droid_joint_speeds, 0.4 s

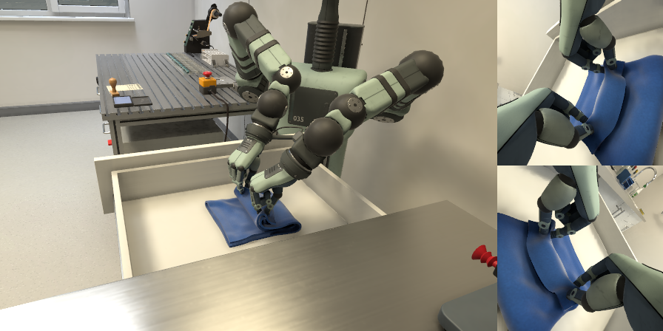R joints 140 -1 48 101 58 -9 24, 525 -53 815, 0 0 -100, 94 -34 0, 0, tips 12 34 104, 13 49 105, 5 38 53, -8 36 47. L joints 123 13 44 72 14 -40 -70, 590 18 816, 0 0 -100, -34 94 0, 0, tips 13 -34 103, 13 -48 105, 5 -38 53, -8 -36 47. Torso joints 508. Camera 1155 200 1221, -83 -32 -45, -38 92 4

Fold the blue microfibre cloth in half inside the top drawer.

[-0.02, 0.00, -0.02, 0.00, -0.01, 0.02, 0.00, 1.00, 0.000, 0.000, 0.000, 0.000, 0.000, 0.000, 0.000, 0.000, 0.000, 0.000, 0.000, 0.000, -0.03, -0.01, -0.01, -0.03, -0.01, 0.00, -0.01, 1.00, 0.000, 0.000, 0.000, 0.000, 0.000, 0.000, 0.000, 0.000, 0.000, 0.000, 0.000, 0.000, 0.000]
